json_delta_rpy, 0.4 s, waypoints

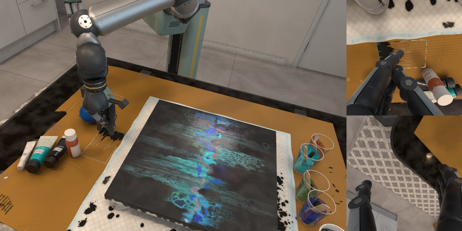R 478 68 196, 1 0 -100, 0 100 0, 126, tips 0 -75 145, 23 74 147, 0 74 147, -23 74 147. L 527 583 73, -2 9 -100, 81 58 4, 0, tips 0 -22 142, 23 -10 155, 0 -34 158, -23 -9 156. Camera 650 1147 641, -42 -62 -66, -88 47 10

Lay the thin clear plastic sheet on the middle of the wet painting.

{"right": {"position": {"x": -0.3, "y": -0.3, "z": 0.3}, "rotation": {"roll": 0.0, "pitch": -0.1, "yaw": 0.1}}, "left": {"position": {"x": 5.2, "y": 7.1, "z": 0.4}, "rotation": {"roll": -5.0, "pitch": -0.8, "yaw": 7.4}, "thumb": {"thumb_x": 0.0, "thumb_y": -14.9, "thumb_z": -9.9}, "index": {"index_x": 0.0, "index_y": -0.1, "index_z": 0.0}, "middle": {"middle_x": 0.0, "middle_y": 24.5, "middle_z": -2.1}, "ring": {"ring_x": 0.0, "ring_y": -0.1, "ring_z": 0.0}}}
